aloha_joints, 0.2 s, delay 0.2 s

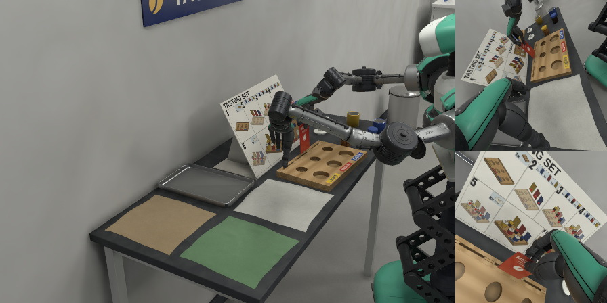R joints 85 28 -68 103 42 -109 86, 551 -78 966, 0 -1 -100, 89 -45 0, 0, tips 14 42 124, 24 54 125, 6 54 126, -10 43 56, -22 42 51. L joints 91 39 -48 48 98 -107 -76, 595 307 1022, 0 0 -100, 0 100 0, 96, tips 15 12 123, 21 -106 124, 4 -106 125, -13 -107 122, -28 -104 102. Torso joints 210. Base. Camera 522 1688 1676, 16 -89 -42, -99 -17 -3
[1.593, 0.684, -0.838, 0.838, 1.711, -1.860, -1.331, 1.00, 0.015, 0.012, 0.123, 0.021, -0.106, 0.124, 0.004, -0.106, 0.125, -0.013, -0.107, 0.122, -0.028, -0.104, 0.102, 1.491, 0.486, -1.194, 1.799, 0.730, -1.897, 1.493, 0.00, 0.014, 0.042, 0.124, 0.024, 0.054, 0.125, 0.006, 0.054, 0.126, -0.010, 0.043, 0.056, -0.022, 0.042, 0.051, 0.210, 0.000, 0.000, 0.000]

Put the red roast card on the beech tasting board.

[1.593, 0.684, -0.838, 0.838, 1.711, -1.860, -1.332, 1.00, 0.015, 0.012, 0.123, 0.021, -0.106, 0.124, 0.004, -0.106, 0.125, -0.013, -0.107, 0.122, -0.028, -0.104, 0.102, 1.492, 0.455, -1.199, 1.766, 0.718, -1.890, 1.495, 0.00, 0.019, 0.079, 0.103, 0.020, 0.037, 0.117, 0.004, 0.033, 0.113, -0.010, 0.042, 0.056, -0.022, 0.041, 0.051, 0.210, 0.000, 0.000, 0.000]
